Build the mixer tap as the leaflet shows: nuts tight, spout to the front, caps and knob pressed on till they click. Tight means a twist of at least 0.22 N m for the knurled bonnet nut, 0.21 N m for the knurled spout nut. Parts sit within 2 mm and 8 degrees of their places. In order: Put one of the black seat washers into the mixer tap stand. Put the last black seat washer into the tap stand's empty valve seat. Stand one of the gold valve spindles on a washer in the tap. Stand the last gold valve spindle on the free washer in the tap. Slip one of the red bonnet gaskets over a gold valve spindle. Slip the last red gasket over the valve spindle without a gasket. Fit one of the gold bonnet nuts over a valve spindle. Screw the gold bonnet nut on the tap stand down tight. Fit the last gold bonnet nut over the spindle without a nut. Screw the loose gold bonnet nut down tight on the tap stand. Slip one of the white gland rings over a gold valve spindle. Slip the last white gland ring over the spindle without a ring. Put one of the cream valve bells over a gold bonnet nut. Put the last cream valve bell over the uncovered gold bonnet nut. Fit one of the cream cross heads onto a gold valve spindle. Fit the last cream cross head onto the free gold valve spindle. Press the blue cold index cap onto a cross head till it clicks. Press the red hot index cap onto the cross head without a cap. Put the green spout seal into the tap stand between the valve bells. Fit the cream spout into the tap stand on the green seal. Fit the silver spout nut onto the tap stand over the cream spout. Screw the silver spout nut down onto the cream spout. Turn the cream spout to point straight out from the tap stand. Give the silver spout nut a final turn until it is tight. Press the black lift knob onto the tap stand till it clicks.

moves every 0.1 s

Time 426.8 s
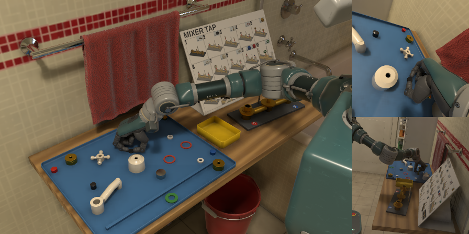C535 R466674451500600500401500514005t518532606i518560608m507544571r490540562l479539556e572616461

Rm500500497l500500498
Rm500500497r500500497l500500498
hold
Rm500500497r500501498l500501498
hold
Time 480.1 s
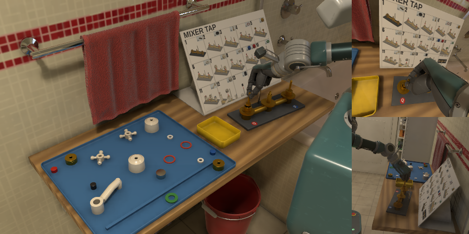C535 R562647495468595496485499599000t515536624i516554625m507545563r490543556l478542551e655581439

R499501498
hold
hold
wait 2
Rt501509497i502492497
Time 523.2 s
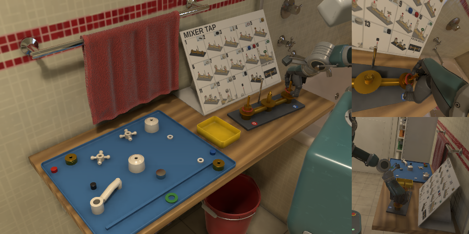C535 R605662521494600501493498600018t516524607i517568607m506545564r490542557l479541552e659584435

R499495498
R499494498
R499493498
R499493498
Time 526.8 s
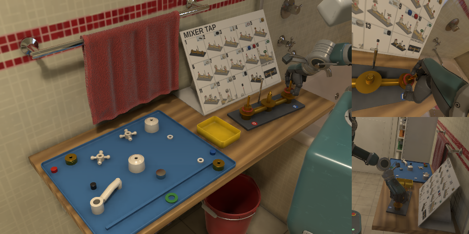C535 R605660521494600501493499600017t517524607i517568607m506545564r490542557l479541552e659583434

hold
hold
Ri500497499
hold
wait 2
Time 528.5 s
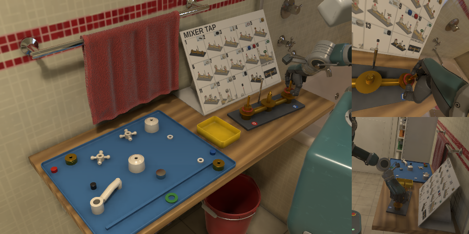C535 R605660521493600501493498600017t517524607i517568607m506545564r490542557l479541552e659583435

R500501499
R500501500
R500500500
hold
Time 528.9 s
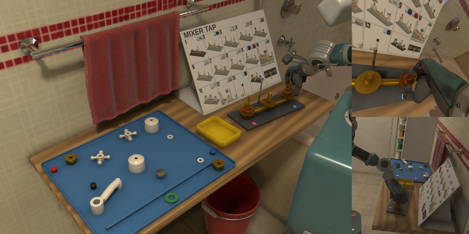C535 R605661521494600501493499600017t517524607i517568607m506545564r490542557l479541552e659583435

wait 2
R500499499
R500501500
Rt499502498i501496499
R499502499
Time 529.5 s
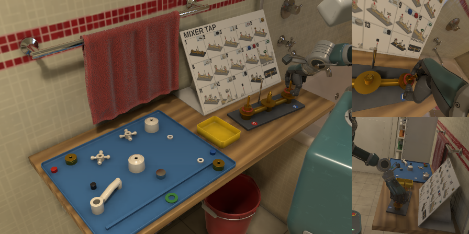C535 R605661521494600501493499600017t517524606i517568607m506545564r490542557l479541552e659583435

hold
hold
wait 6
R499500499
R499501499
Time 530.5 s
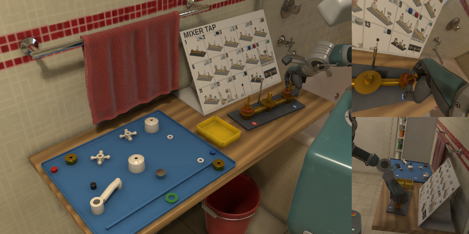C535 R605661521494600501493499600017t517525606i517569608m506545564r490542557l479541552e659583435

R499503499
R500503499
R500503499
R500502499
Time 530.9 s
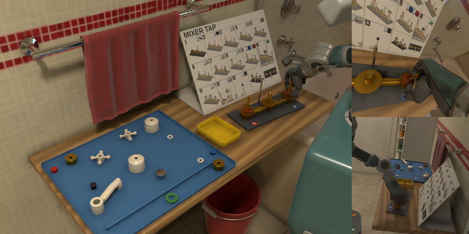C535 R605663521494600501493499600017t517525606i517569608m506545564r490542557l479541552e658583435

R499502499
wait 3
Rt500501500i500498500
Rt500499500i500499500
Ri500501500
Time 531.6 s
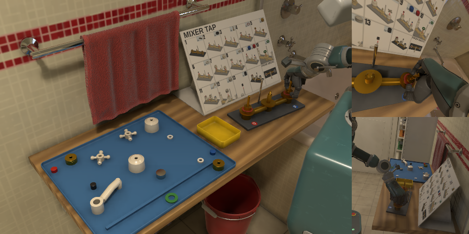C535 R605663521494600501493499600017t517525606i517569608m506545564r490542557l479541552e658583436

Rt500498500i500502500
Rt500497500i500504500r500500501
Rt499494500i499507499m500499505r500500503l500500503
Rm500499507r500500504l500499503
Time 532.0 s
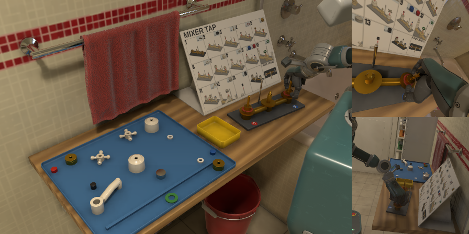C535 R605663521494600501493499600022t516521606i517573608m506544565r490542559l479541553e658583436

Ri499504500m500499507r500500504
Rm500500505r500500502l500500502
Rr500500502l500500502
Rm500500502r500500502
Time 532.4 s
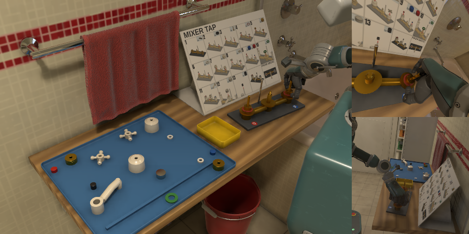C535 R605663521494600501493499600027t516518606i516577608m506543574r490542563l478540557e658583436

Rl500500502
hold
Rr500499501
hold
Rr500499501l501499501
Rr500499501
hold
hold
Rr500500501
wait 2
R500496499
R500492499e501503499
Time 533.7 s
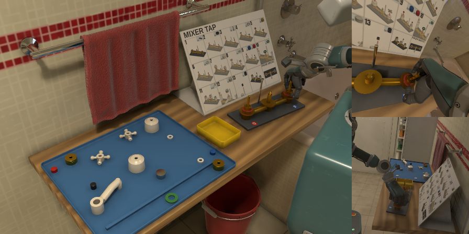C535 R605663521494600501493499600027t516518606i516577608m506543574r490540566l479539559e658583436

R500486499
R499480499
R499473499
R499468498
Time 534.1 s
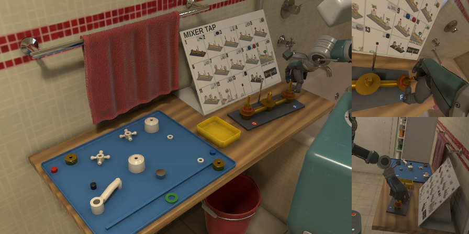C535 R605655521494600501493499600027t516518606i516577608m506543574r490540566l479539559e660583434

R499465497
R498465496e504501494
R497470495
R497475494
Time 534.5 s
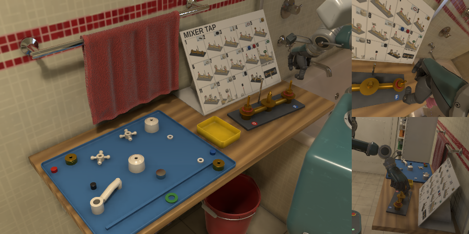C535 R604642520494600501493498600027t516518606i516577608m506543574r490540566l479539559e662582431

R497483495
R498489496
hold
hold
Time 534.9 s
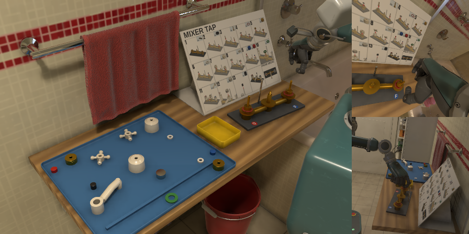C535 R603637519494600501493499600027t516518606i516577608m506543574r490540566l479539559e662582430

hold
Rt501499502i500501502m500500501
Rt502495509i500507510m499501512
Rt502486515i502518516m498510532
Rt497477515i504524513m499538546
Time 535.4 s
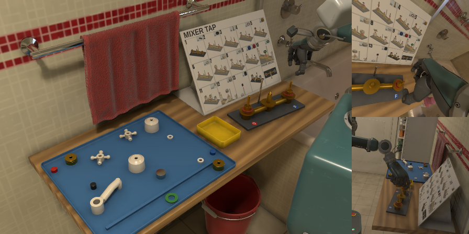C535 R603637519494600501493499600045t518509619i517591622m505547597r490540566l479539559e662582430

Rt498476508i506519506m501559537
Rt499485502i506509501m502545518
Rt500494499i504503499m502526502
Rt500497500m500511500
